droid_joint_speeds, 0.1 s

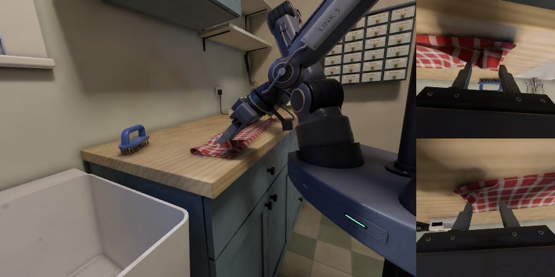R joints 92 14 -39 107 73 71 -128, -21 -625 969, 53 -43 -73, 65 76 2, 50. L joints -92 50 -37 116 20 -2 5, 339 -204 967, 55 -45 -70, 65 76 2, 50. Torso joints 500. Camera 474 313 1095, -15 -96 -23, -98 17 -8

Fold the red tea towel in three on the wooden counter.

[-0.81, -0.43, 0.01, -0.39, -1.59, -0.69, 1.67, 0.55, 0.33, 0.16, -0.08, -1.20, -0.09, 2.07, -0.02, 0.55, -0.001]
